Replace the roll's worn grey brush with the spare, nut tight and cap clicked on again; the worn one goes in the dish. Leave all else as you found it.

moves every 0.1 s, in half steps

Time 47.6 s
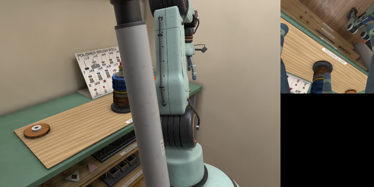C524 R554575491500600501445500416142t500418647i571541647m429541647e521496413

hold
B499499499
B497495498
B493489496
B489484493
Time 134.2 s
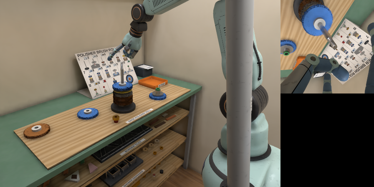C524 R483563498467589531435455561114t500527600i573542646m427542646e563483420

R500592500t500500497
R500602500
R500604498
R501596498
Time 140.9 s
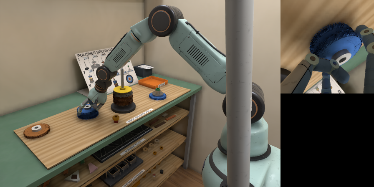C524 R439623480460589521421455542092t500526597i560530651m439531651e523512436

Ri499499502m501499502
Ri497498502m503498502
Rt500500501i499500501m500500501
Rt500501501i502503500m496504499
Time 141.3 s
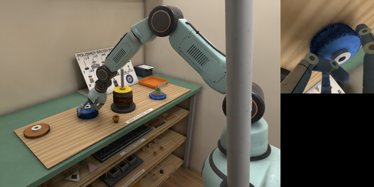C524 R439623480460589521421455542094t500526597i561530652m437531652e523512436

Rt500501501i505506498m492508496
Rt500501501i509507496m489509494
Ri509508495m495504497
Rt500499498i507506496m496504497
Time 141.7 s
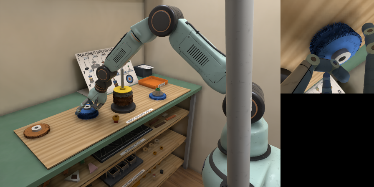C524 R439623480460589521421455542110t500528599i569537649m427540648e523512436

Rt500499498i504504497m497503497
Rt500499498m498503498
Rm500501499
R500498500t500501502i500501499
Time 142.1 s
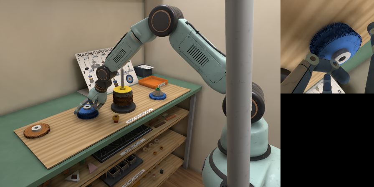C524 R439623480460589521421455542114t500527596i573541646m426542646e523512436

R500480500t500501503
R500456500t500501503
R500428500500502500500t500501503
R500408500500504500500
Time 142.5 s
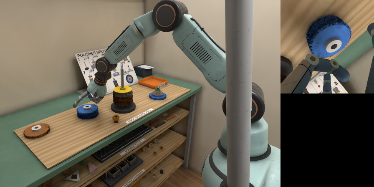C524 R439611480460589522422455543115t500528600i573542646m427542646e527507434

R500398500500506500500t500500502
R500394500500508500500
R498394500500508500500t500500501
R500394500500508498500
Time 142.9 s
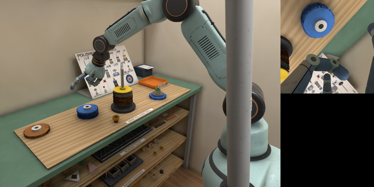C524 R439588480461589524424454547115t500528602i573542646m427542646e534499430

R507396504500510498500t500500498
R518398508500510500500
R536406514500510500500
R555420522500510500500
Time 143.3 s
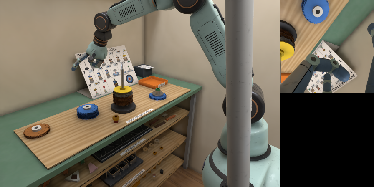C524 R445567482463589527428454552115t500528600i573542646m427542646e541493426

R571438530500510500500
R585456535500510498500
R591474536500510498500t500500501
R598488538500508500500
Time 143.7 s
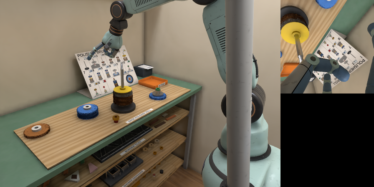C524 R461559489465589529432455557115t500528600i573542646m427542646e553487424

R598498538500508500500t500500501
R591500536500508498500t500500501
R571500528500506498500
R548500519500504498500t500500501
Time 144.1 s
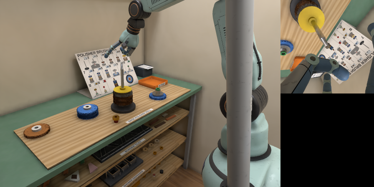C524 R481558497466589531435454561115t500528602i573542646m427542646e563483420

R525500510
Rt500500498
hold
hold
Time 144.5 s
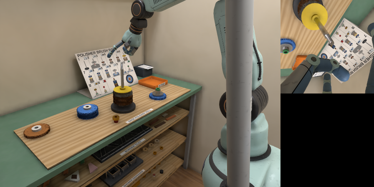C524 R483558498467589531435455561115t500528600i573542646m427542646e564483420

R500518498t500498500
R500540498t500498500
R500564500t500499499
R500580500t500500498
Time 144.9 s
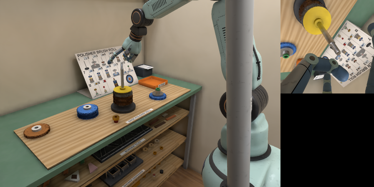C524 R483569498467589531435455561114t500526599i573542646m427542646e562483421

R502592500t500500497
R500594498t500500498
R500596498
R500592500t500500501
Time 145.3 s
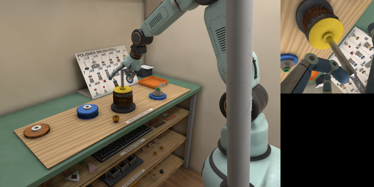C524 R483589498467589531435455561114t500527597i573542646m427542646e557486427

R502584500t500501502
R502570500t500500501
R501552498t500499499
R500532498t500499499
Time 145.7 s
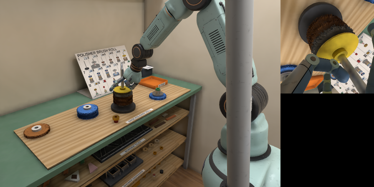C524 R483603498467589531435455561113t500526598i573542646m427542646e551491432

R500516500t500499499
Rt500499498
Rt500500498
hold
Ri498499500m501500500
Rt500500501i493496503m505497502
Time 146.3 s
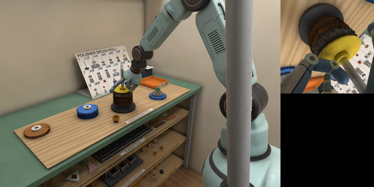C524 R483604498467589531435455561113t500526595i572541646m427542646e550491433

Rt500500501i490494504m510494504
Ri490494504m510494504
Rt500501501i490494503m510494503
Rt500501502i490494503m510494503
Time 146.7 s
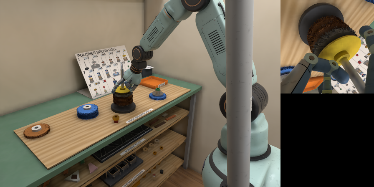C524 R483604498467589531435455561098t500526596i562536650m436537649e550491433

Rt500501500i490494502m510494502
Rt500499499i490494502m510494502
Ri489495501m511494501
Rt500499499i489496501
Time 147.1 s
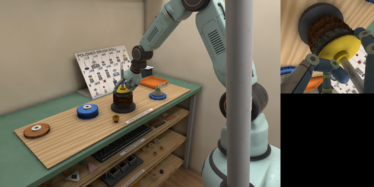C524 R483604498467589531435455561086t500526597i555530652m443531651e550491433

Rt500499498m511497501
Rt500500499
hold
R500498498
R498488500
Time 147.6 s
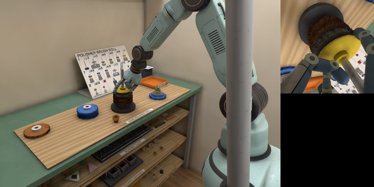C524 R483604498467589531435455561085t500526595i554530652m444531651e550491433

R497472503
R497444503
R499420502
R500404500
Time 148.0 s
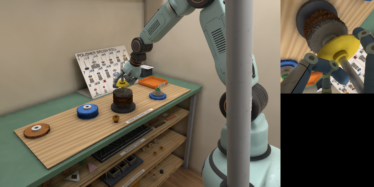C524 R482593498467589531435455561084t500526595i554529652m444530651e554488429

R498396500
R498394500
R499396502
R499406502
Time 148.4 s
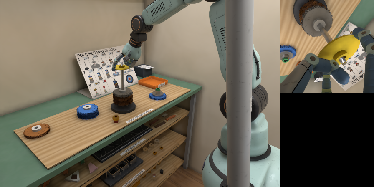C524 R482573498467589531435455561084t500526595i554529652m444530651e561484422

R496418499
R482436492
R461454485500498500500
R432478475500494500500
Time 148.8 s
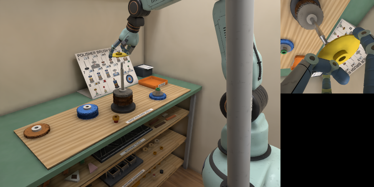C524 R480556497467589531435455561084t500526595i554529652m444530651e562483420

R410494466500492500500
R400504460500490500500
R400510460500490502500
R404524461500488502500
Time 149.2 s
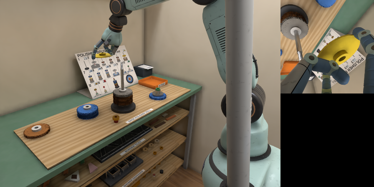C524 R458556488465589528431455556084t500526595i554529652m444530651e552487424

R411540464500488502500
R425562471500488502500
R443582477500488502500
R461598485500488502500
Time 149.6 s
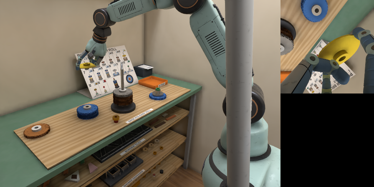C524 R442568481463589525426455550084t500526595i554529652m444530651e540494427

R479604491500488502500
R493606496500490500500
R500602500500492500500
R502578501500492502500
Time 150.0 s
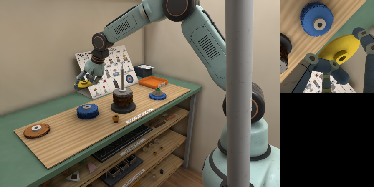C524 R439591480461589523422455544084t500526595i554529652m444530651e533500430

R502554500
R502526500500498500500
R502508500
hold
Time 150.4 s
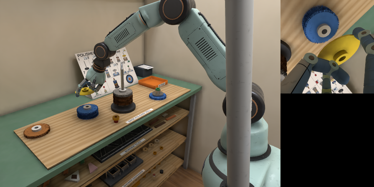C524 R439598480460589522421455542084t500526595i554529652m444530651e532502432

R500500500
R500504500
R501518498
R503538495
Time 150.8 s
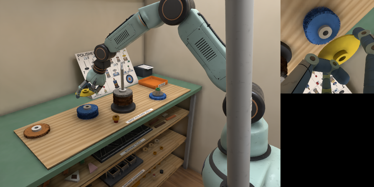C524 R439601480461589522421455542084t500526595i554529652m444530651e531502432

R503560495
R501574498
R502568500
R500548500
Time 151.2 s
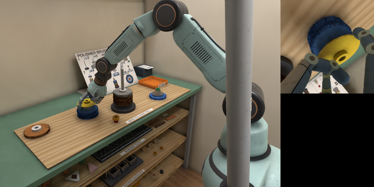C524 R439615479461589522421455542084t500526595i554529652m444530651e527507434

R500530500
R500522500
R502512500
hold
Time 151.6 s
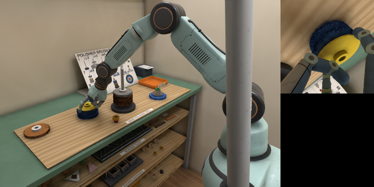C524 R439619479461589522421455542084t500526595i554529652m444530651e525509435

R500498500
hold
hold
hold
Ri502501501m499501501
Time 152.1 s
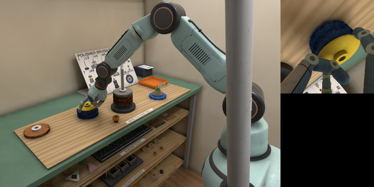C524 R439619479460589522421455542084t500526595i554529652m444530651e525509435

Ri500500501m501500501
Rt500500501m502499501
Ri501501500m501499501
Rt500501501m500500501
